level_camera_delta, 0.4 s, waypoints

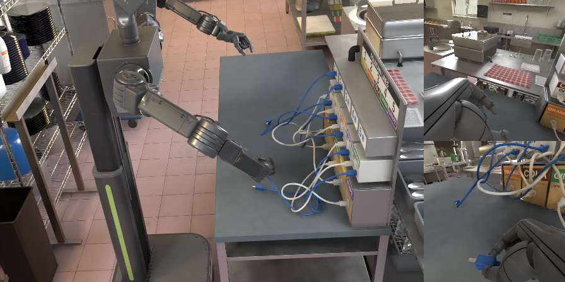R 70 1112 1473, -41 70 59, 84 4 54, 4, tips 12 28 104, 14 51 105, 6 38 53, -9 35 47, -18 35 43. L 73 845 1926, 44 71 -56, -78 -1 -62, 15, tips 13 -20 104, 13 -59 105, 5 -36 63, -8 -34 55, -18 -33 50. Base. Camera 1178, -5 55 83, 100 9 0

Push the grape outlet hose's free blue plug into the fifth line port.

R498454462496554513496t504526488i504474487m500500500r500500500l500500500 L500500500500500500499t501500500i500500500m500500500r500500500l500500500 B500500500
